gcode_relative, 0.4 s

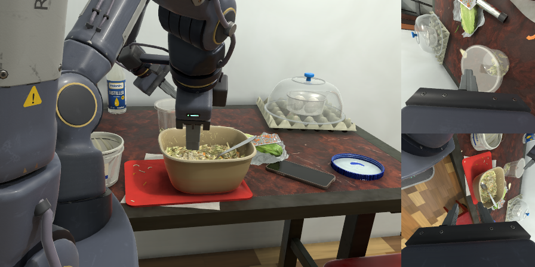R 274 140 984, 11 53 -84, 17 82 54, 46. L 316 685 890, 70 25 -67, -63 -23 -74, 0. Camera 165 -422 1201, 20 91 -36, 98 -19 5

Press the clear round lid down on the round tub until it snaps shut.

T1 G91 G1 X0.1 Y-0.1 Z0.0
T2 G91 G1 X5.9 Y1.8 Z-5.0 A-0.3 B2.0 C0.5 S0.0
